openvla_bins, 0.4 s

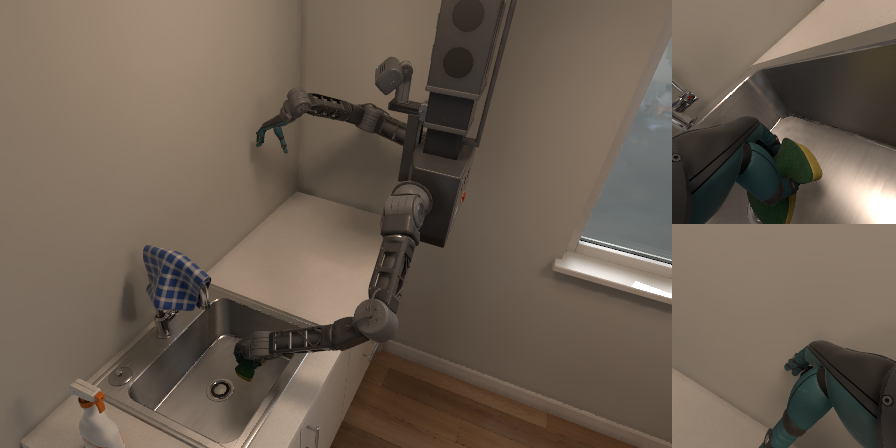R -244 -294 1710, -6 83 55, -91 -27 30, 96, tips 15 -12 123, 21 106 124, 4 106 125, -13 107 122. L -283 462 1490, -7 83 56, 65 46 -60, 16, tips 19 -32 124, 21 -63 125, 4 -62 125, -13 -61 122. Base. Camera 2060, 6 -83 -55

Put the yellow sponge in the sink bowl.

128 128 128 128 128 128 255 128 128 128 128 128 128 128 128 128 128 128 128 125 165 153 127 126 126 2 128 128 128 128 128 128 128 128 128 128 128 128 128 128 128
